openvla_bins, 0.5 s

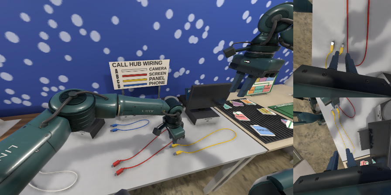R 336 -23 362, 0 85 53, -11 -52 84, 24. L 131 207 487, 16 81 57, -31 -50 81, 21. Base. Camera 506, 0 -85 -53

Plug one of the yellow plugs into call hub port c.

134 129 130 128 140 136 56 129 143 138 128 128 128 48 128 128 128
